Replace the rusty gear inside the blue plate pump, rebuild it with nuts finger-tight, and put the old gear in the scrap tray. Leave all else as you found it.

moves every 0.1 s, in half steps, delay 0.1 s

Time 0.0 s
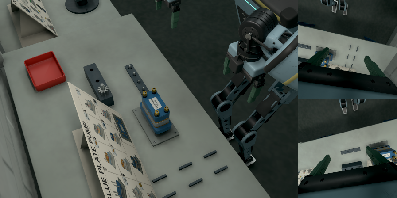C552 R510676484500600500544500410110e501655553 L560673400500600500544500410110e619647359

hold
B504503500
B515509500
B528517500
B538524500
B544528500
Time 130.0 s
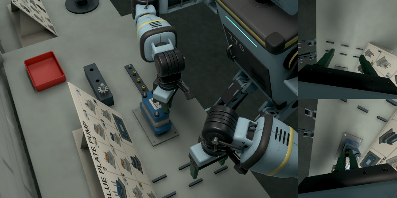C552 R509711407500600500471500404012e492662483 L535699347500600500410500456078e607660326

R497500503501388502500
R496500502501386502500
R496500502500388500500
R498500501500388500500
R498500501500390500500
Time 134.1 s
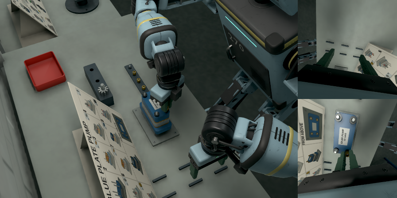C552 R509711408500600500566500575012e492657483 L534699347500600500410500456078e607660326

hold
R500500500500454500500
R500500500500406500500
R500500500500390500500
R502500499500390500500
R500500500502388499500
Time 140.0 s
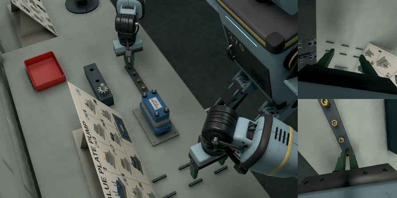C552 R473738486500600500405500468012e492675560 L534699347500600500410500456078e607660326

R501514502
R498516501
R500512500
R500506500
R500502500
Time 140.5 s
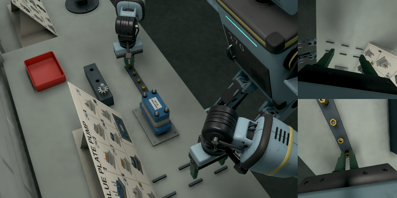C552 R473741486500600500405500468012e492676560 L534699347500600500410500456078e607660326

hold
hold
R500502500500500500514
R500502500500500500510
hold
hold
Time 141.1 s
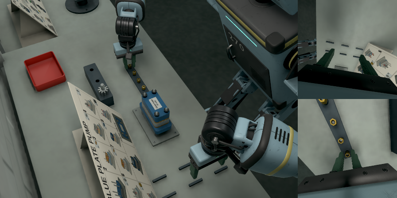C552 R473742486500600500405500468022e492676560 L534699347500600500410500456078e607660326

R500490500
R500476500
R500454496500494500500e496476502
R504432490500484500500
R514418472500472500508
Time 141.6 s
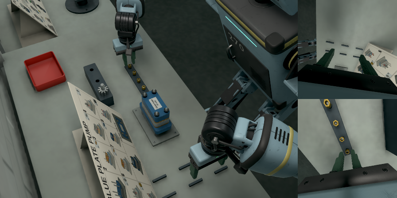C552 R474732485500600500407500463022e491672560 L534699347501600500410500456078e607660326

R527414445500460500500
R536422420500452500500
R540436405500450500500
R544448399502450499500e473472399
R547458396502448499500e478472392
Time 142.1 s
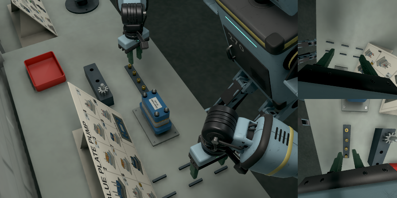C552 R483712463500600500432500427030e484665540 L534699347501600500410500456078e607660326

R548466393500450500500e487478391
R550474392500450500500e495484389
R552474391498450501500
R552478391499450498500
R550478392499450498500
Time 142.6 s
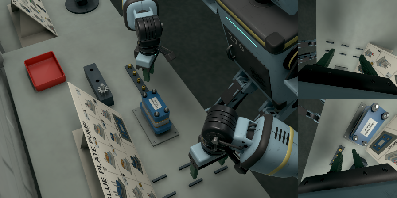C552 R497704433500600501474501403030e483660508 L534699347501600500410500456078e607660326

R550482392498450501500
R548492397498450501500
R541510411498448501500
R525524442498450501500
R513530473498452501500
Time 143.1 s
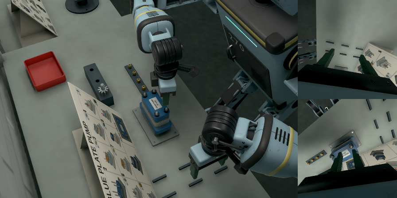C552 R508704408500600500522500402030e492659483 L535699346500600500410500456078e607660326

R503526492500458500500
R500518500500470500500
R500510500498484501500
hold
hold
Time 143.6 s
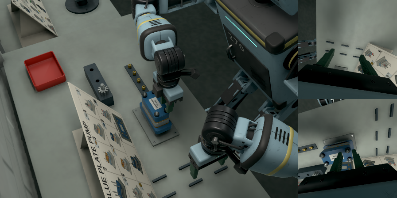C552 R509709407500600500545500410030e492662482 L534699347500600500410500456078e607660326

hold
R500504500
R501510502
R501520502
R500526500
R500520500
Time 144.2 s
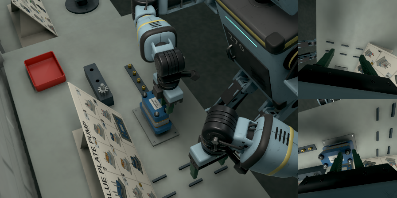C552 R509712407500600500544500410030e492664483 L534699347500600500410500456078e607660326

R500510500
hold
hold
R500500500500500500470
hold
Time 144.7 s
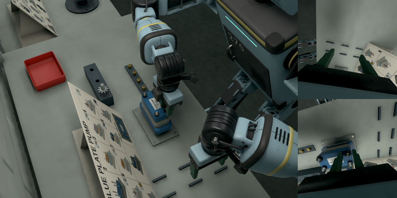C552 R509714407500600500544500410025e492665483 L534699347500600500410500456078e607660326

hold
hold
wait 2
R500486500
R501470502
R501460502
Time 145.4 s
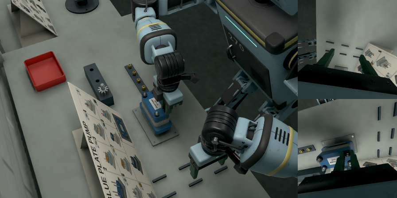C552 R509712407500600500544500410017e492663483 L534699347501600500410500456078e607660326

R496458506
R482458525
R466466549
R447488576
R435510594
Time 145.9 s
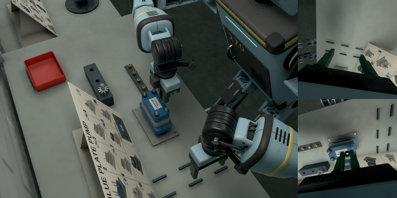C552 R504702415499600499544500410017e487659493 L535699347500600500410500456078e607660326

R430522603e469512606
R430524603e478512607
R430524603e486516610
R432524602e494516604
R431530598502500499500
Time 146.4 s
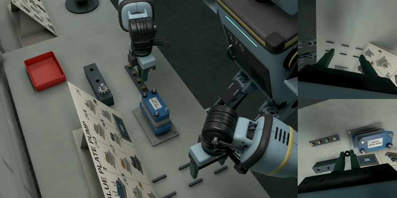C552 R485707443500600499544499410017e482663523 L534699347500600500410500456078e607660326

R433538593
R436544590
R436554590
R442570583
R450586573
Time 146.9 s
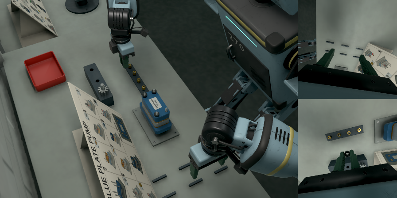C552 R467720469500600500544500410017e486671546 L535699347500600500410500456078e607660326

R466592549
R480590526e509528516
R491570510
R497546503
R500526500
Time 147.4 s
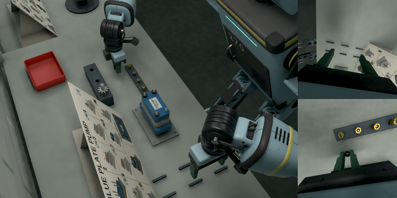C552 R461741479500600500544500410017e488677550 L534699347500600500410500456078e607660326

R502514499
R502506499
hold
hold
R500504500500500500514
R500504500500500500513
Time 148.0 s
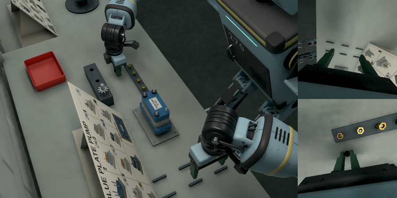C552 R461744479500600500544500410017e488679550 L535699347500600500410500456078e607660326

hold
hold
R502490499
R501474497
R504452490
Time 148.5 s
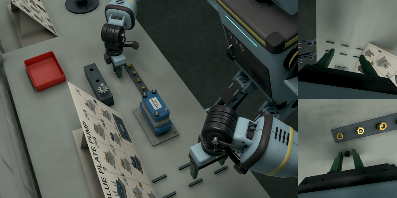C552 R461744479500600500544500410030e488679550 L534699347501600500410500456078e607660326

R513432475
R524422453
R535422429
R546430413
R552438407e481470419
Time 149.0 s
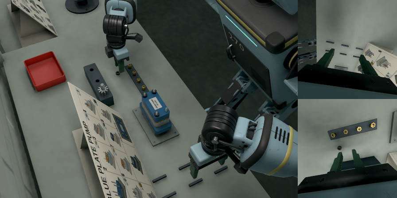C552 R467725466500600500544500410030e484671539 L534699347500600500410500456078e607660326

R555442403e486468410
R555444403e493470405
R559444402
R557448404
R552456411
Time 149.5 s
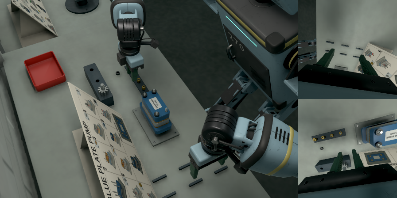C552 R482709439500600500544500410030e482663513 L534699347501600500410500456078e607660326

R545476422
R531500444
R515518470
R504526490
R501520497
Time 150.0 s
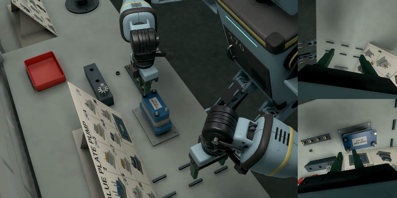C552 R491706424500600500544500410030e485662500 L535699347500600500410500456078e607660326

R500512500
hold
hold
hold
R500504500
R498510501
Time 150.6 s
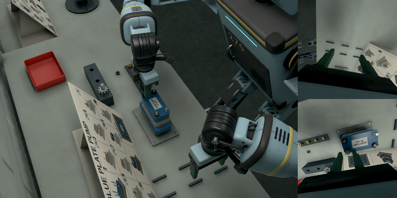C552 R491709424500600500544500410030e485664500 L534699347500600500410500456078e607660326

R498520501
R498526501
R500520500
R500510500
hold
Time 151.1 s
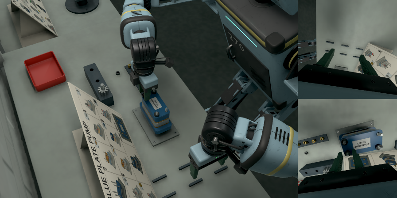C552 R491714424500600500544500410030e485666501 L534699347500600500410500456078e607660326

hold
R500500500500500500470
hold
hold
hold
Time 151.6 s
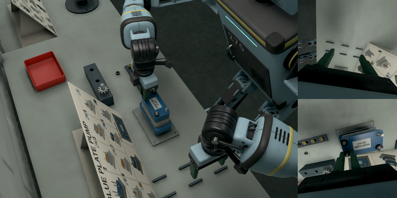C552 R491714424500600500544500410017e485666501 L534699347500600500410500456078e607660326

hold
hold
R501484502
R501468502
R502458504
R497458508
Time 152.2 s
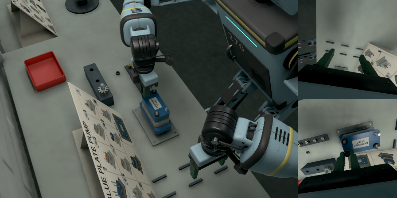C552 R491708424500600500544500410017e485663501 L534699347500600500410500456078e607660326

R485472526
R470496547
R458530570
R449558586
R446572594e493532596
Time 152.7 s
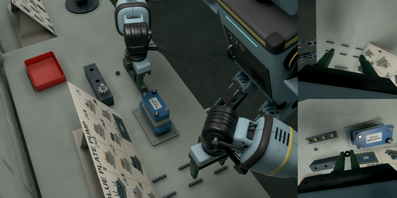C552 R482711439500600500544500410017e482666516 L534699347500600500410500456078e607660326

R445574597
R445574597
R447578596
R454582582
R465582560
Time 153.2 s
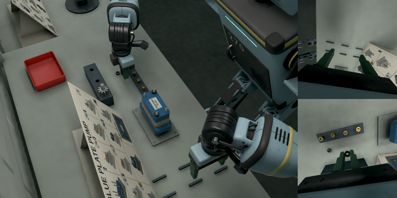C552 R468733465500600500544500410017e485675540 L534698347500600500410500456078e607660326

R481566532
R494546511
R498528501
R500516500
R500506500
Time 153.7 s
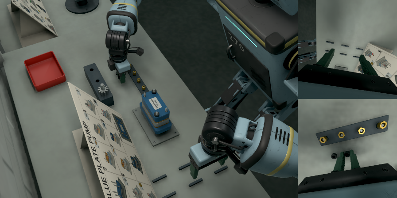C552 R465745469500600500544500410017e486680543 L535699347500600500410500456078e607660326

hold
hold
R500502500500500500514
R500502500500500500513
hold
hold
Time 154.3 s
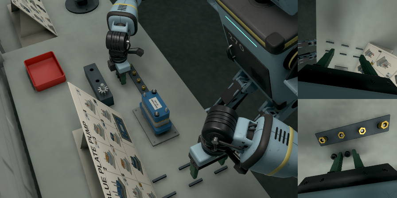C552 R465745469500600500544500410030e486680543 L534699347500600500410500456078e607660326

R502490499
R502474499
R500448500
R500416500
R505396487e492450492
R518390464
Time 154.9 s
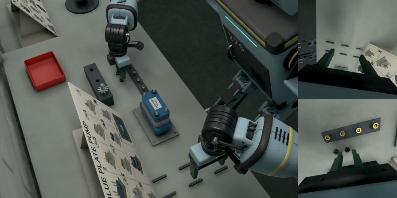C552 R466734469499600500544500410030e485676544 L534699347500600500410500456078e607660326

R534398440
R547420420
R553444404
R556462392
R560472384
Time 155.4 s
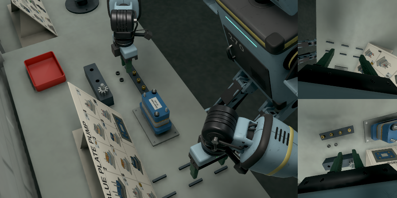C552 R477708449500600500544500410030e482664522 L534699347501600500410500456078e607660326

R563478382e513478382
R564482384e522478387
R561486388
R561496392
R554502401
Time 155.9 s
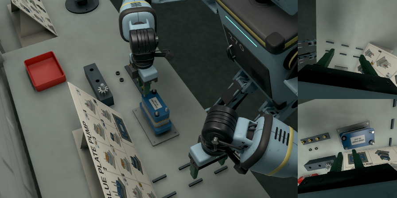C552 R493703417500600500544500410030e489659490 L535699347501600500410500456078e607660326

R541514427
R522524458
R506526484
R501520497
R500512500
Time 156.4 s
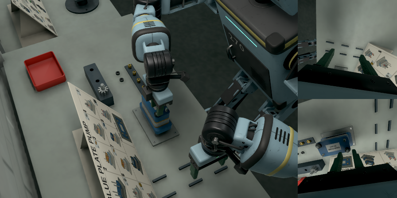C552 R501708403500600500544500410030e494661479 L534699347501600500410500456078e607660326

hold
hold
hold
R498504501
R498508501
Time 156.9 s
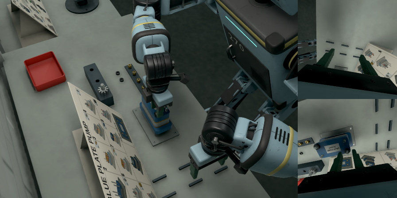C552 R501709403500600500544500410030e493662480 L534699347500600500410500456078e607660326

R499518503
R501526502
R500520500
R500508500
hold
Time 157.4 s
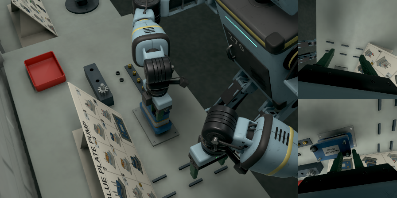C552 R501714403500600500544500410030e493664480 L534699347500600500410500456078e607660326

R500500500500500500470
hold
hold
hold
hold
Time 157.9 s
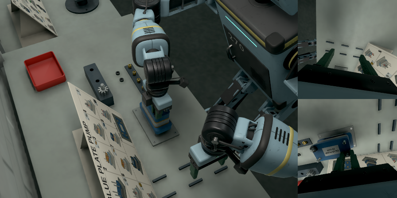C552 R501714403500600500544500410017e493664480 L534699347500600500410500456078e607660326

hold
R500488500
R500472500
R500462500
R500460504
R488460522
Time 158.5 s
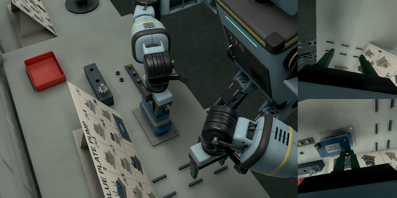C552 R501706404500600500544500410017e493660480 L535699347500600500410500456078e607660326

R474464546
R456480575
R445502597
R442518605
R442524605
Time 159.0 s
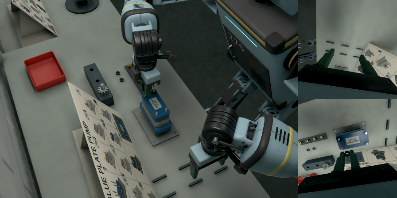C552 R489703424499600499544500410017e485660501 L534699347500600500410500456078e607660326

R444532604
R449542600
R450556597
R452570592e502530592
R460584575e507534573
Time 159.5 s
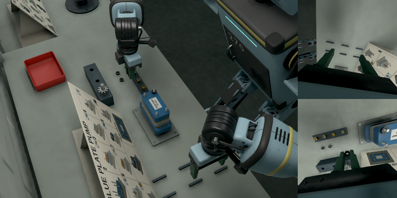C552 R475717452500600500544500410017e482668529 L534699347500600500410500456078e607660326

R468596557e508542551
R483598531e507542527
R495590509500500500500
R498566501
R500544500
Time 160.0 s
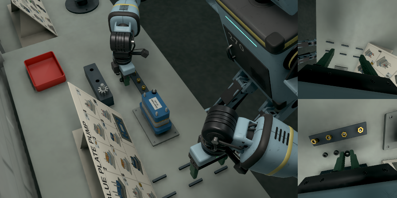C552 R470741460500600500545500410017e484679536 L534699347500600500410500456078e607660326

R499524498
R499512498
R499504498
hold
hold
hold
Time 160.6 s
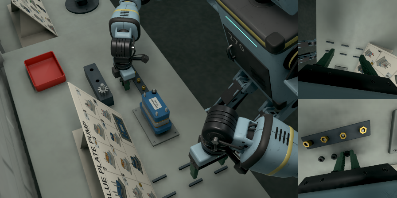C552 R470744460500600500544500410017e484680535 L535699347500600500410500456078e607660326

R500502500500500500514
R500502500500500500513
hold
hold
R500490500
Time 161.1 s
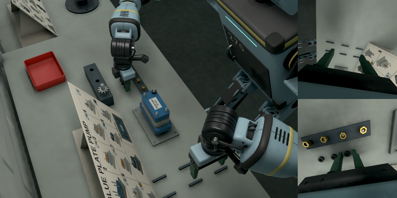C552 R470745460500600500544500410030e484680535 L534699347500600500410500456078e607660326

R500476500
R501454497
R504428494
R517410484
R534400468
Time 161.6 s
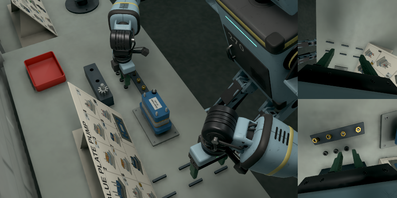C552 R472729458500600500544500410030e483674535 L534699347500600500410500456078e607660326

R549406451
R559416438e494454440
R567430426
R570440419
R570456419
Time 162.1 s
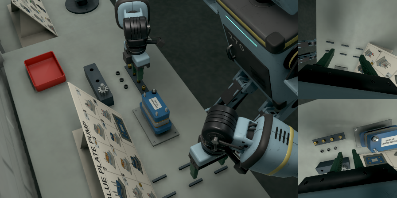C552 R488708440500600500544500410030e482663517 L534699347501600500410500456078e607660326

R564476425
R547498446
R524516470
R509524490
R501518497
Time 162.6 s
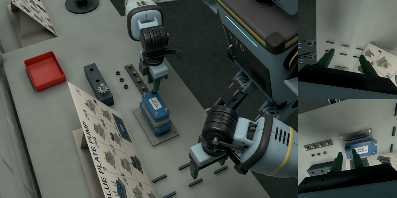C552 R498707428500600500544500410030e484663503 L534699347501600500410500456078e607660326

R500510500
R500504500
hold
hold
R501504502
R503510501
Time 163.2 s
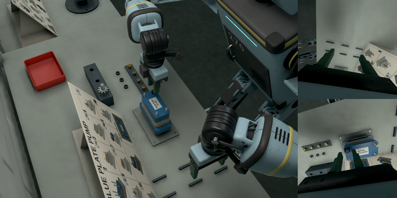C552 R499709428500600500544500410030e484663503 L534699347500600500410500456078e607660326

R503520501
R502526499
R500520500
R500510500
hold
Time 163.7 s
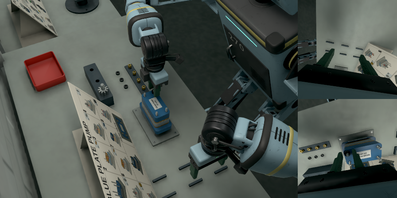C552 R499714428500600500544500410030e484666503 L534699347500600500410500456078e607660326

hold
R500500500500500500470
hold
hold
hold
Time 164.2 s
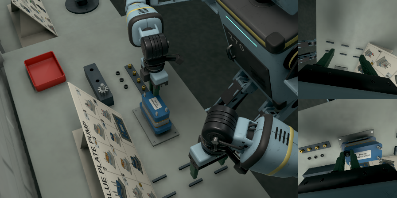C552 R499714428500600500544500410017e484666503 L534699347500600500410500456078e607660326

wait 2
R500486500
R500472500
R500462500
R497460503
R483468516
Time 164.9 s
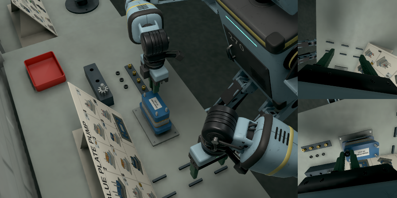C552 R499708428500600500544500410017e484662503 L534699347500600500410500456078e607660326

R463482531
R444508552
R430536566
R429560569e492526575
R433578563
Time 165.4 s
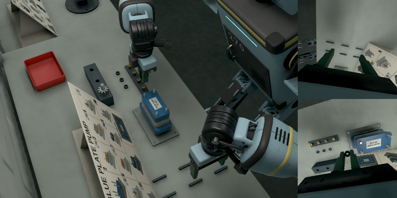C552 R486710441500600500544500410017e482665519 L534699347500600500410500456078e607660326

R447592550
R463602535
R480600519
R490588506
R496566500
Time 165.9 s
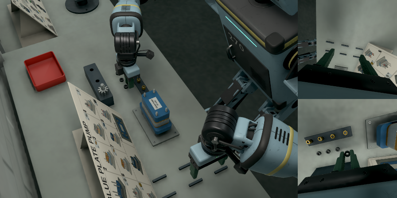C552 R475735451500600500544500410017e483678527 L534699347500600500410500456078e607660326

R501544497
R503526497
R501514497
hold
hold
